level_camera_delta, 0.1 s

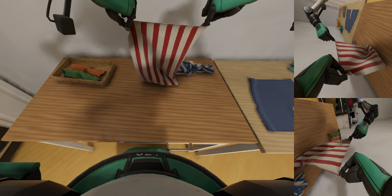R 198 136 387, 0 74 67, -100 -2 2, 0, tips 8 44 123, 18 44 123, 6 45 63, -10 43 56, -22 42 50. L -66 142 387, 0 74 68, -100 3 -2, 0, tips 14 -38 126, 17 -51 125, 7 -45 63, -10 -43 56, -22 -41 51. Base. Head 0 52. Camera 1318, 0 84 54, 100 0 0

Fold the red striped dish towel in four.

R501473500500500500500t509516494i503485493m500500500r500500500l500500500 L499474500500500500501t503476491i504520492m500500500r500500500l500500500 B500500500 E500500
